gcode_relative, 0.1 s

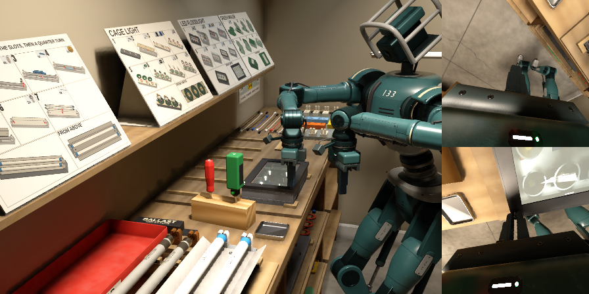R 451 73 98, 0 0 -100, -49 -87 0, 8. L 369 278 141, -1 1 -100, 0 -100 -1, 0. Base. Camera 947 1518 675, -17 -94 -29, -98 19 -2

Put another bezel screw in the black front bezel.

T1 G91 G1 X-1.5 Y-1.2 Z0.0 A0.0 B0.0 C0.0 S0.2
